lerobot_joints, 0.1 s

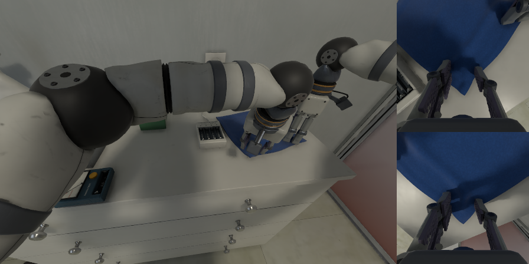R joints 137 56 64 85 -75 -87 -34, 467 -356 22, 0 1 -100, 86 -51 0, 43. L joints 125 -20 86 66 86 76 -132, 425 -210 25, 33 -17 -93, -63 -77 -8, 42. Torso joints 381. Camera 147 -9 330, 76 -9 -65, -12 -99 0
{"right_j1.pos": 137.4, "right_j2.pos": 56.2, "right_j3.pos": 64.4, "right_j4.pos": 84.9, "right_j5.pos": -75.5, "right_j6.pos": -87.1, "right_j7.pos": -34.2, "right_grip.pos": 35, "left_j1.pos": 124.7, "left_j2.pos": -20.0, "left_j3.pos": 85.8, "left_j4.pos": 66.0, "left_j5.pos": 85.6, "left_j6.pos": 76.0, "left_j7.pos": -132.3, "left_grip.pos": 35, "t1.pos": 381.5}

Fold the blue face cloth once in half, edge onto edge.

{"right_j1.pos": 137.3, "right_j2.pos": 56.3, "right_j3.pos": 64.3, "right_j4.pos": 85.0, "right_j5.pos": -75.6, "right_j6.pos": -86.9, "right_j7.pos": -34.2, "right_grip.pos": 34, "left_j1.pos": 124.7, "left_j2.pos": -20.3, "left_j3.pos": 85.6, "left_j4.pos": 65.7, "left_j5.pos": 85.6, "left_j6.pos": 76.1, "left_j7.pos": -132.4, "left_grip.pos": 34, "t1.pos": 381.2}
